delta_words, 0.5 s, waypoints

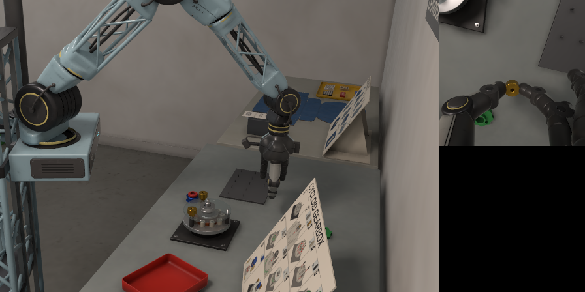R 194 699 1420, -1 100 0, 10 0 99, 17, tips 0 -21 176, 30 96 176, 0 20 179, -30 96 176. Camera 792, 2 37 93, 100 -5 0

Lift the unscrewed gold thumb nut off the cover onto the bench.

R right 57 down 25 away 54 cw 46 close 14t500519492i500499501m500466483r500499501
